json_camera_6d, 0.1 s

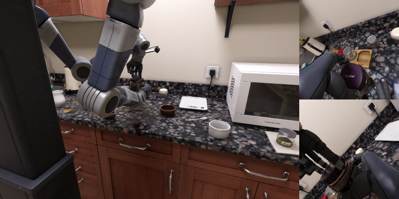R -67 -72 971, -50 -21 84, 87 -18 47, 73, tips 16 0 124, 24 88 126, 6 88 125, -10 40 65, -21 39 59. L -73 -123 954, 0 93 36, 40 33 -85, 68, tips 15 -8 125, 24 -91 125, 6 -91 125, -10 -43 55, -22 -42 51. Base. Camera 409, -1 -94 -35
{"right": {"position": [-0.067, -0.072, 0.971], "rotation": [-0.056, -0.962, -0.269, 0.866, -0.181, 0.466], "gripper": 0.073, "thumb": [0.016, 0.000, 0.124], "index": [0.024, 0.088, 0.126], "middle": [0.006, 0.088, 0.125], "ring": [-0.010, 0.040, 0.065], "little": [-0.021, 0.039, 0.059]}, "left": {"position": [-0.073, -0.123, 0.954], "rotation": [0.916, -0.144, 0.375, 0.402, 0.335, -0.852], "gripper": 0.068, "thumb": [0.015, -0.008, 0.125], "index": [0.024, -0.091, 0.125], "middle": [0.006, -0.091, 0.125], "ring": [-0.010, -0.043, 0.055], "little": [-0.022, -0.042, 0.051]}, "base": [0.000, 0.000, 0.000]}

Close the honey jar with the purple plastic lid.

{"right": {"position": [-0.068, -0.072, 0.970], "rotation": [-0.055, -0.961, -0.273, 0.864, -0.183, 0.469], "gripper": 0.056, "thumb": [0.018, 0.043, 0.118], "index": [0.023, 0.071, 0.125], "middle": [0.005, 0.072, 0.122], "ring": [-0.010, 0.040, 0.063], "little": [-0.020, 0.039, 0.056]}, "left": {"position": [-0.073, -0.123, 0.952], "rotation": [0.918, -0.141, 0.372, 0.398, 0.327, -0.857], "gripper": 0.053, "thumb": [0.017, -0.046, 0.117], "index": [0.022, -0.069, 0.124], "middle": [0.006, -0.073, 0.122], "ring": [-0.010, -0.043, 0.055], "little": [-0.021, -0.041, 0.052]}, "base": [0.000, 0.000, 0.000]}
